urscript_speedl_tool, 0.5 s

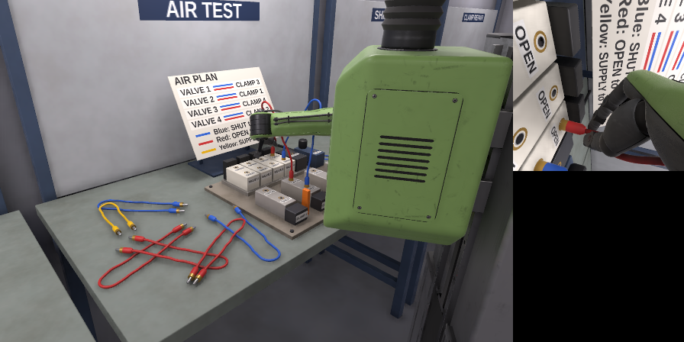R 58 388 1164, 62 52 59, -68 -3 73, 0, tips 20 38 125, 21 57 126, 6 33 91, -13 81 121. Base. Camera 1361, 0 39 92, 100 0 0

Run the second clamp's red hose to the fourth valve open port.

speedl(in_tool([-0.016, 0.002, -0.010, 0.00, 0.00, 0.00]), a=5)
rq_move(255)
set_thumb([0.000, 0.000, 0.000])
set_index([0.000, 0.000, 0.000])
set_middle([0.000, 0.000, 0.000])
set_ring([0.000, 0.000, 0.000])
set_base([0.000, 0.000, 0.000])
